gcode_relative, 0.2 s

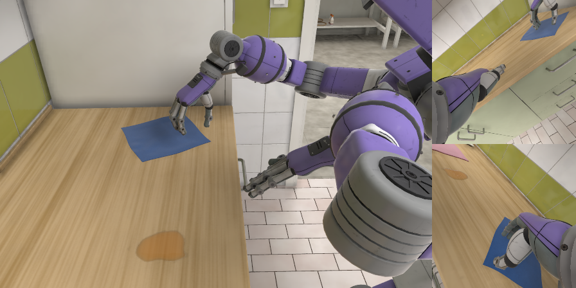R 597 -313 935, 0 0 -100, 89 46 0, 55, tips 15 14 125, 21 83 126, 4 84 125, -12 82 122. L 377 -16 947, 3 0 -100, -100 4 -3, 28, tips 55 -104 75, 26 -140 101, 5 -154 102, -18 -145 97. Camera 538 534 1418, 0 -84 -54, -100 1 -2

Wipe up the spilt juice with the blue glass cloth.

T1 G91 G1 X2.8 Y1.1 Z-12.3 A0.0 B0.0 C0.0 S47.8
T1 M100 (thumb) 0.5 7.5 -1.0
T1 M100 (index) 0.0 -4.6 -0.5
T1 M100 (middle) 0.0 -1.5 0.0
T1 M100 (ring) 0.0 -1.2 0.0
T2 G91 G1 X-11.9 Y-28.9 Z-33.9 A0.0 B-1.4 C-1.3 S27.7
